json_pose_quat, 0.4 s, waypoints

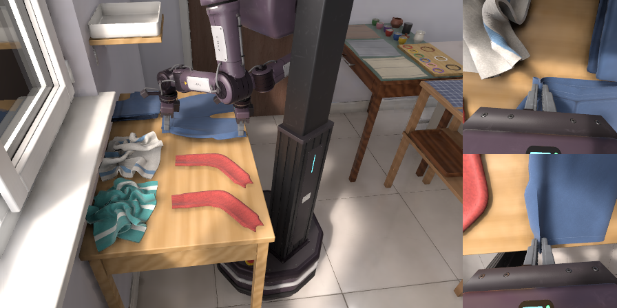R 122 83 797, 0 0 -100, 83 -56 0, 7. L 350 275 787, 8 12 -99, 83 -55 0, 8. Base. Camera -679 817 1577, 59 -50 -64, -65 -76 0
{"right": {"position": [0.122, 0.083, 0.797], "rotation": [0.000, 0.882, 0.471, -0.002], "gripper": 0.007}, "left": {"position": [0.350, 0.275, 0.787], "rotation": [0.036, -0.879, -0.471, -0.063], "gripper": 0.008}, "base": [0.000, 0.000, 0.000]}

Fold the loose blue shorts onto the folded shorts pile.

{"right": {"position": [0.149, 0.064, 0.856], "rotation": [-0.009, 0.882, 0.471, -0.008], "gripper": 0.003}, "left": {"position": [0.365, 0.263, 0.818], "rotation": [0.068, -0.873, -0.468, -0.124], "gripper": 0.005}}
